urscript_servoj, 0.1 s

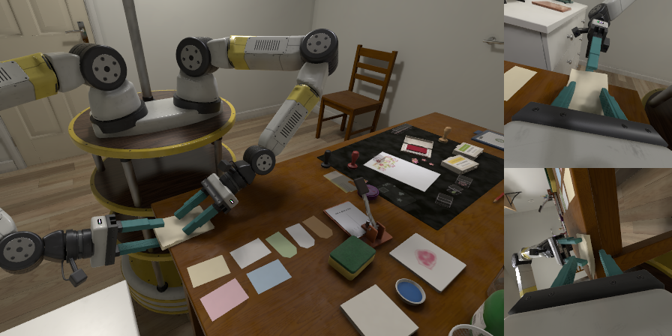R joints 71 80 45 104 -2 51 -38, 462 -145 14, -1 95 -31, 0 -31 -95, 52. L joints 42 75 39 122 48 16 19, 460 -72 17, 1 -89 -46, -100 -1 0, 56. Camera 996 -189 527, -72 43 -55, 51 86 1
servoj([1.2411, 1.3993, 0.7907, 1.8232, -0.0271, 0.8942, -0.6654]) # right
rq_move(135) # right
servoj([0.7265, 1.3046, 0.6733, 2.1263, 0.8365, 0.2796, 0.3383]) # left
rq_move(125) # left

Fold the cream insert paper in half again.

servoj([1.2411, 1.3993, 0.7904, 1.8217, -0.0267, 0.8960, -0.6651]) # right
rq_move(224) # right
servoj([0.7222, 1.3091, 0.6691, 2.1256, 0.8380, 0.2599, 0.3370]) # left
